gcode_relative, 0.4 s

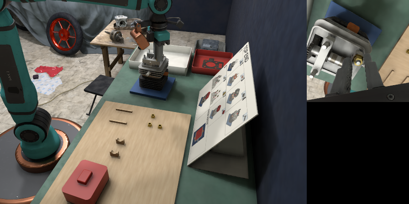R 651 20 959, 0 -1 -100, 30 -95 0, 21. Camera 543 -861 1442, 8 77 -63, 100 -10 0

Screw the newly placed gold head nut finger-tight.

G91 G1 X0.3 Y0.6 Z1.0 A0.3 B0.0 C43.4 S21.3
